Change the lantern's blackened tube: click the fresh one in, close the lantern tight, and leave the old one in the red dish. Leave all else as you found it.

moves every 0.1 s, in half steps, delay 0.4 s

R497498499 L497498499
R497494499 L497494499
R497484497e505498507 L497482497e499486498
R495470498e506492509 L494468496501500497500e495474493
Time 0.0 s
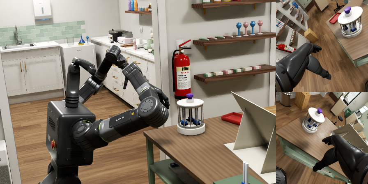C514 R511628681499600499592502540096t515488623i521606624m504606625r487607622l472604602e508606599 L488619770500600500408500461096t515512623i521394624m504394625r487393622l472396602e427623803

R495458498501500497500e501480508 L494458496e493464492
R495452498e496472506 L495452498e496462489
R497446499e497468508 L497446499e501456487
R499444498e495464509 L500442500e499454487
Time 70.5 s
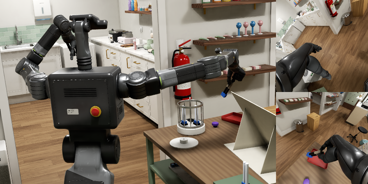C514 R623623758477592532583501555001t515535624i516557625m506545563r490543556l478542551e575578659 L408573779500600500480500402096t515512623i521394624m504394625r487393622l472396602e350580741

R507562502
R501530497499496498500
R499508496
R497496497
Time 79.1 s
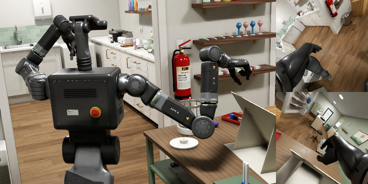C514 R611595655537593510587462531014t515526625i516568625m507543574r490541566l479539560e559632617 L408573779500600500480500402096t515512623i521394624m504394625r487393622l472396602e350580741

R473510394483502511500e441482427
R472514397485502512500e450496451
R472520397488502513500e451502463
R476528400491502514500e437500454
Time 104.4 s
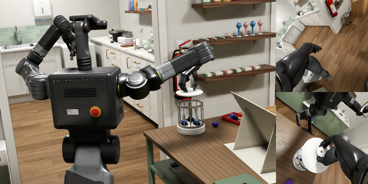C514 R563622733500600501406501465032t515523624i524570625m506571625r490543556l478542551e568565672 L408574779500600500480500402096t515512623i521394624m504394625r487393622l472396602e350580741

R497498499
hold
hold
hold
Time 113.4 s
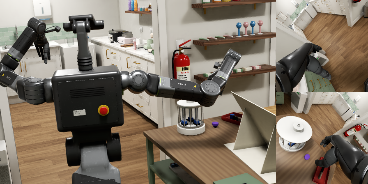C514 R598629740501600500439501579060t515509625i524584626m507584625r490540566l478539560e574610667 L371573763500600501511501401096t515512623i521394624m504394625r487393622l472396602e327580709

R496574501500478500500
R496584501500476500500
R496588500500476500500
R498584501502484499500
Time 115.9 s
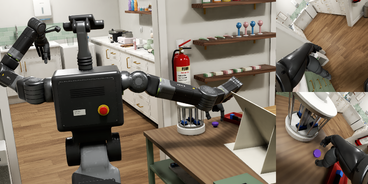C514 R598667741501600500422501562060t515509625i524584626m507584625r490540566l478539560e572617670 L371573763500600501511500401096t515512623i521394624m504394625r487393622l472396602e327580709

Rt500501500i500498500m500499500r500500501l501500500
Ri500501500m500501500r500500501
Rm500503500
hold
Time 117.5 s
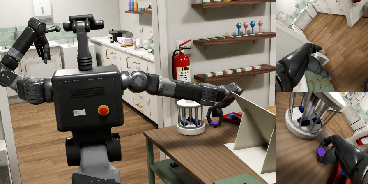C514 R598674741501600500422501562031t515524625i524569626m507570626r490540566l479539560e573612670 L371573763500600501511500401096t515512623i521394624m504394625r487393622l472396602e327580709

R497480499500498500500t504536484i497479493m500481493r500500497
R497458499500494500500t504533486i497480494m500482494r500500497l500500498
R497430499500486500500t503530488i497482495m499484495r500500497l500500498e509462505
R495408498500476500500t503527490i497485496m499486495l500500498e510450515
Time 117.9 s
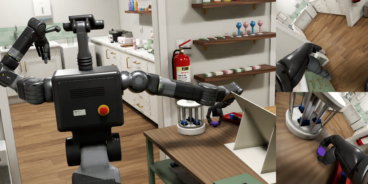C514 R598674741501600500422501562027t515528624i525569625m506570624r490540563l479539557e573612670 L372573763500600501511500401096t515512623i521394624m504394625r487393622l472396602e328580709

R496394500500468500500t502524492i498486496m499488496r500501498l500501498e508438527
R496388500500462500500t502521493i498487496m500489496e505414539
R494384496498456501500t501519494i498488497m500490496l500501499e499384546
R491380495500454500500t501519494r499501499l500501499e489380549
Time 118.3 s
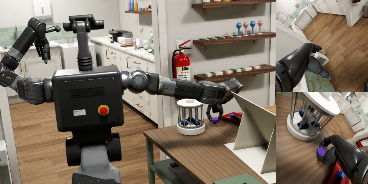C514 R598666741501600500419501558027t515527624i524569625m506570625r490540559l479540554e574608670 L372573763500600500511500401096t515512623i521394624m504394625r487393622l472396602e327580709

R481390495498454501500t502521494i498488497m500490497e482410546
R474388493500452500500t502525492i498486496m500488496r500501499e480428538
R458416486500454500500t503528490i498485495m500487495r500502499e490454508
R438444479500458500500i498485496
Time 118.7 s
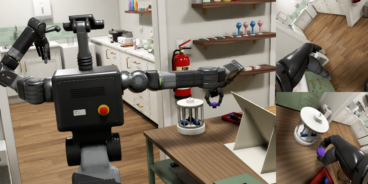C514 R598643741501600501406501534028t515527624i524569625m506569625r490541557l479541552e575589677 L372573763500600501511501401096t515512623i521394624m504394625r487393622l472396602e327580709

R426470475498464501500
R424488476498468501500
R427496477498472501500e511534472
R424500481500474500500e505502474
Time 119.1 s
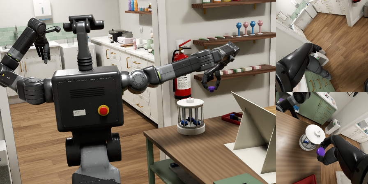C514 R593622740501600502400501500027t515526624i524569625m506569625r490542556l478542551e572574684 L371574764500600500511500401096t515512623i521394624m504394625r487393622l472396602e327581709

R417504479500474500500e500468472
R425514478498478501500t502526491m500488496e498468477
R456526485499488503500
R484530493
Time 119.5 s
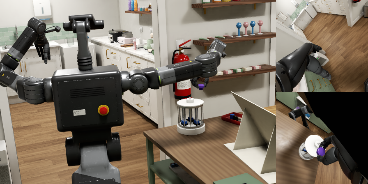C514 R576618736501600501404501473027t515527624i524569625m506569625r490543556l478542551e575578675 L372573763500600500511500401096t515512623i521394624m504394625r487393622l472396602e327580709

R497516499501498502500
R499504498
R497500499500500500500
R496498500t502525492i498486496
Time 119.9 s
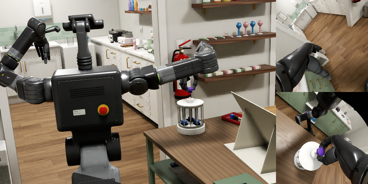C514 R564621733501600501408501460027t515527624i524569625m506569625r490543556l478542551e575574672 L371574763500600500511500401096t515512623i521394624m504394625r487393622l472396602e327580709

hold
R497500497
R499500498
hold
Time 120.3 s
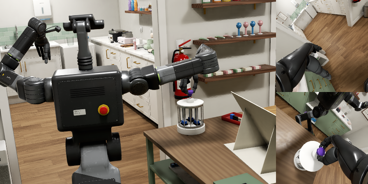C514 R564624732500600501408501460027t515527624i524569625m506569625r490543556l478542551e575575671 L372573763500600500511500401096t515512623i521394624m504394625r487393622l472396602e328580709

hold
hold
R499498498t502524492m500489496
R502500499
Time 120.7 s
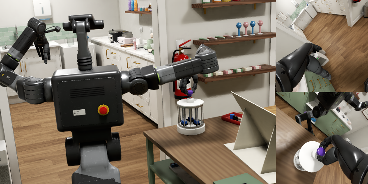C514 R564624732500600501408501460027t515526624i524569625m506569625r490543556l478542551e575574671 L371573763500600500511500401096t515512623i521394624m504394625r487393622l472396602e327580709

R502504499
R499508498t503525492
R497508499
R497506499
R497506499
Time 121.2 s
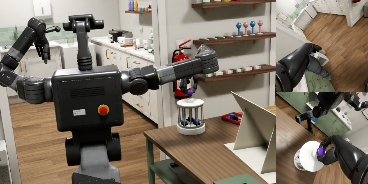C514 R564624732500600501408501460027t515526624i524569625m506569625r490543556l478542551e575575672 L371573763500600500511500401096t515512623i521394624m504394625r487393622l472396602e327580709

R499504498
hold
hold
R499498498
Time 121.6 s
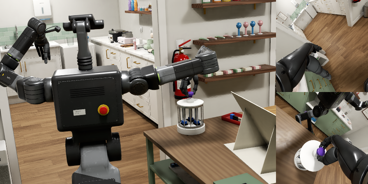C514 R564626732500600501408501460027t515526624i524569625m506569625r490543556l478542551e575575672 L372573763500600500511500401096t515512623i521394624m504394625r487393622l472396602e327580709

R499498498
hold
hold
R499496498500516500500t505535485i497480493m500482493
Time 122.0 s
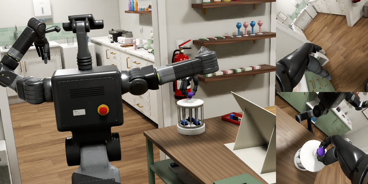C514 R564627733500600501408500460027t515527624i524569625m506569625r490543556l478542551e575575672 L371573763500600500511500401096t515512623i521394624m504394625r487393622l472396602e328580709

R499496498500536500500t505538483i497479492m500481492
R499496498502562499500
R500496496501586497500i497479493
R500496496499604498500e485460413
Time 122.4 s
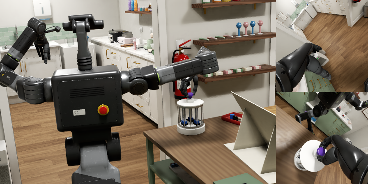C514 R564627733500600501408501460027t515527624i524569625m506570625r490543556l478542551e575575672 L371573763500600500511500401096t515512623i521394624m504394625r487393622l472396602e328580709

R499496498500612500500e486486400
R499496498503616501500t507538483e481486398
R499498498502614499500e470468408
R499498498502616499500
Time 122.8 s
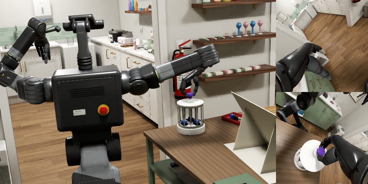C514 R564627732501600501400501501027t514527624i524569625m507570625r490543556l478542551e573564663 L372573763500600500511500401096t515512623i521394624m504394625r487393622l472396602e328580709

R499496498502612499500
R497496499500598500500t505537483
R499498498500586500500
R499498498499576498500e407376580
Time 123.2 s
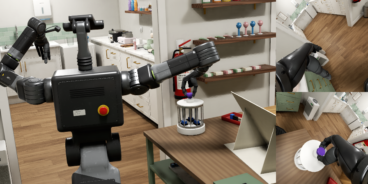C514 R563627731501600499433501574027t515528624i524569625m507570625r490543556l478542551e568560643 L372573763500600501511501401096t515512623i521394624m504394625r487393622l472396602e328580709

R499498498499552498500e433422565
R498498501500530500500t503536484e466466535
R499498498501522502500e488490509
R499498498500520500500e496496501
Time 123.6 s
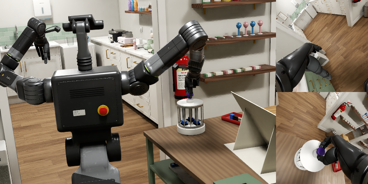C514 R562627731500600499507501600027t516528624i524569625m507569625r490543556l478542551e549530649 L371573763500600501511501401096t515512623i521394624m504394625r487393622l472396602e328580709

R499498498499520498500
R499498498499520498500
R500498500500522500500
R500498500500522500500
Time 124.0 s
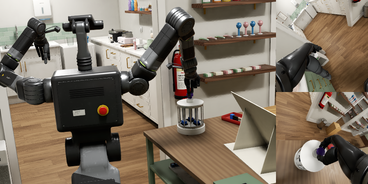C514 R561627732500600499530501595027t516528624i524569625m507569625r490543556l478542551e544526653 L371573763500600500511500401096t515512623i521394624m504394625r487393622l472396602e328580709

R501498497500520500500
R500498500500520500500
R500498500500522500500
R500498500500546500500
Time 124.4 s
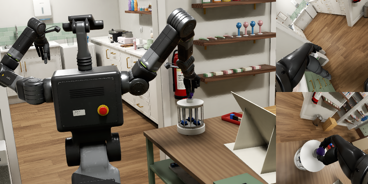C514 R561627732500600499542501591027t515527624i523569625m507569625r490543556l478542551e546527651 L371574763500600500511500401096t515512623i521394624m504394625r487393622l472396602e328580709

R500498500500582500500
R501498502499606498500
R501498502499610498500e534528586
R503498501500610500500e539544583
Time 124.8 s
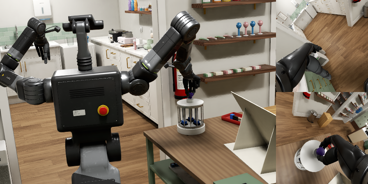C514 R561627732500600499555501583027t516527624i523569625m507569625r490543556l478542551e549530650 L371573763500600501511500401096t515512623i521394624m504394625r487393622l472396602e328580709

R503496501500612500500t504536484i498480493m498482493
R502496499498612501500
R502498499498614501500
R504498499498614501500t505536485i497482494m500484494e483506576
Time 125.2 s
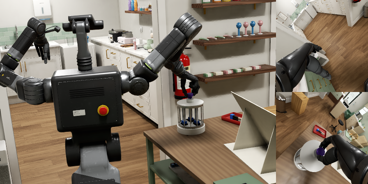C514 R561627733500600499596500529027t515527624i523568625m507569625r490543556l478542551e555534662 L371573763500600501511501401096t515512623i521394624m504394625r487393622l472396602e328580709

R504496499500612500500e476500565
R501496497500586500500t505535485m501485494e483502543
R501496497500542500500
Rt505534486
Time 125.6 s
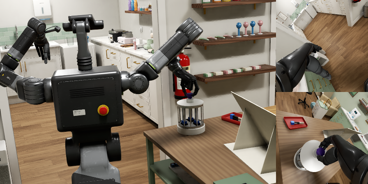C514 R562627734499600500586501449026t515527624i524568625m505568625r490543556l478542551e557540681 L371574764500600500511500401096t515512623i521394624m504394625r487393622l472396602e328580709

hold
Rt505533488i497483495m499485494
R501496497500496500500t502517496i499492498m500493498
R501496497500492500500t500500499i501500500m501500500
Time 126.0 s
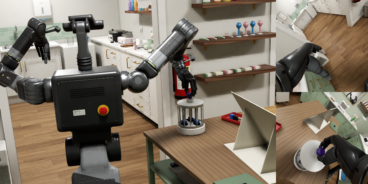C514 R563627734499600500543500410026t514527624i524568625m506568625r490543556l478542551e554540690 L371574764500600500511500401096t515512623i521394624m504394625r487393622l472396602e328580709

R501498497502488499500t500499500i500501500m501501500
R501498497502484499500t500499500i500502500m500502500
R499498498500458500500t500499500i499502500m500502500
R499498498500420500500t500499500i500503500m500503500
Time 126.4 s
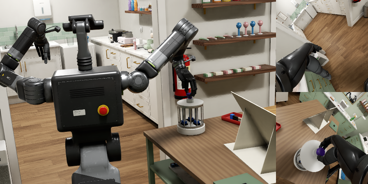C514 R563627734499600500544500410027t514526624i524568625m506568625r490543556l478542551e554540690 L371573764500600500511500401096t515512623i521394624m504394625r487393622l472396602e328580709

R499498496500396500500t500492499i500508500m500507500r500499502l501498502
R496496495500388500500i500505500m500505500r500498506l500498505
R497498497500388500500t501495500r500499504l500498505e515492412
R499498496500388500500t501500501l500499502e511494401
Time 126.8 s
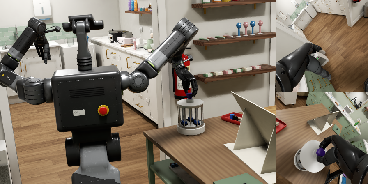C514 R563627734499600500558501419033t515523624i524570625m507571625r490543556l478542551e554539688 L371573764500600500511500401096t515512623i521394624m504394625r487393622l472396602e328580709

R499498498500386500500r500500502l501500502e504498391
R497498499500388500500e500502390
R497498499500394500500t500501500r500500502e491504400
R499496498500402500500r500500502l500500502e486500422
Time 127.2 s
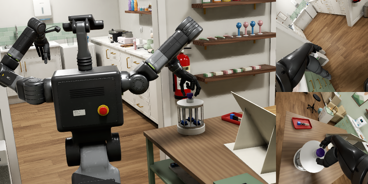C514 R562627734499600499599501485046t515516624i524576625m507577625r490541561l478539555e557537673 L371573763500600500511500401096t515512623i521394624m504394625r487393622l472396602e328580709

R499498498501412502500r500500502e481490447
R500496500503428501500r500500502l500500502e479482474
R500496500502444499500e493498481
R503496501502450499500r500499501e519536467
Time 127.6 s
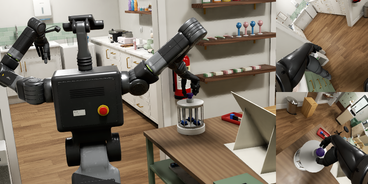C514 R562627733500600498578502562045t515517625i524576625m507577625r490541563l479539557e556537651 L371573763500600501511501401096t515512623i521394624m504394625r487393622l472396602e328580709

R503496501502450499500r500499501e545580450
R502500499500446500500e555606448
R499500498500438500500
R497500499499434498500
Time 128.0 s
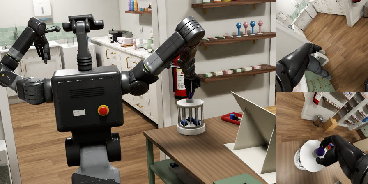C514 R562627732500600498534501594044t515517625i524576625m507577625r490541565l479539559e553536644 L371573763500600501511501401096t515512623i521394624m504394625r487393622l472396602e328580709

R496498501499428498500
R497498503499414498500
R497498503500400500500
R499498503500392500500
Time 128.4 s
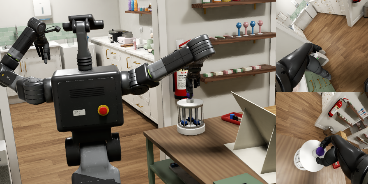C514 R562627731500600499495501600044t515517625i524576625m507577625r490540566l479539560e563556634 L372573763500600501511501401096t515512623i521394624m504394625r487393622l472396602e328580709

R499498503499390498500
R498498501499386498500
R498498501499386498500
R498500501497388499500
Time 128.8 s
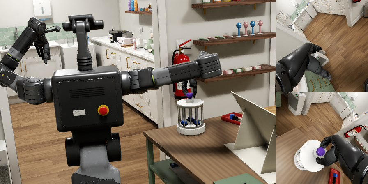C514 R563627731501600501431500572044t515517625i524576625m507577625r490540566l479539560e573577643 L371573763500600501511501401096t515512623i521394624m504394625r487393622l472396602e328580709

R497500499497396497500
R499500498497434497500
R499498498499474498500
R501498497499496498500
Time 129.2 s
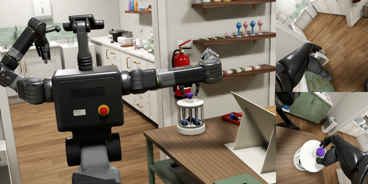C514 R564627732500600502400500508044t515517625i524576625m507577625r490540566l479539560e576583659 L372573763500600501511501401096t515512623i521394624m504394625r487393622l472396602e328580709

hold
Rt500503500i500497500m500497500
R497498499499502498500t500509500i500492500m500492500
R497498499499508498500t500512500i500488500m500488500
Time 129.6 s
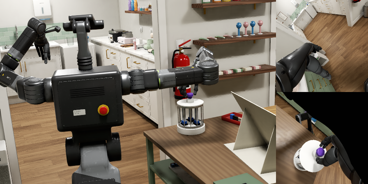C514 R564627733499600501409500458044t515517625i524576625m507577625r490540566l479539560e576587672 L371574764500600500511500401096t515512623i521394624m504394625r487393622l472396602e327580709

R497498499500524500500t500504500i500498500m500498500
R499498498500542500500t501515496i499493498m499493497r500500498l500500498
R499500498500554500500t503531488i498486495m499486493r500500497
R499500498502562499500t505539482i497481493m499481491r500500497l501500497
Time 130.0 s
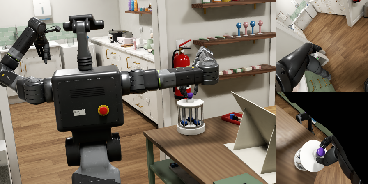C514 R564627732500600501409501459037t515520625i524572625m507573625r490540566l479539560e576587672 L372573763500600501511500401096t515512623i521394624m504394625r487393622l472396602e328580709

R497498499502582499500t505537483m499481492r500500497
R497498499500600500500t505538483i497479493m499479492r500500497l501501498
R497498499500610500500r500500497l500500498
R498498501502612499500r500500497l500500498
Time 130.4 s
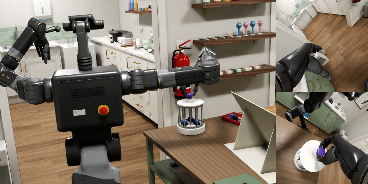C514 R564627732501600500401501484027t515527624i524568625m506570625r490540564l479539558e576585666 L372573763500600500511500401096t515512623i521394624m504394625r487393622l472396602e328580709

R500498500502612499500
R500500500502608499500t505537483m499481492r500501497l500501498
R501500502502594499500t504536484i496480493l500501498
R503498501500578500500e455398494
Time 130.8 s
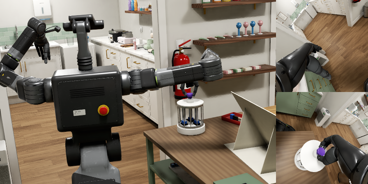C514 R563627731501600499414501551026t515528624i525568625m506569625r490540561l479540555e574577648 L371573763500600501511501401096t515512623i521394624m504394625r487393622l472396602e328580709

R505498502500570500500
R503500503501560497500t504535485i497480494r499501499l500501499
R503500501501548497500
R502500499499542498500e438406567
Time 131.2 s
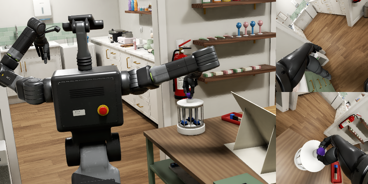C514 R562627731501600499474501597026t515528624i525568625m505569625r490541557l479540553e566562634 L371573763500600501511501401096t515512623i521394624m504394625r487393622l472396602e328580709

R503500501498538501500t502535485m501482493r500502499e457442549
R503500501498538501500t502534486i496481494e493488516
R504500499500542500500t503533486i496482494m500483493e523524489
R504500499499562498500t504532487i496483494m499483494e535534497
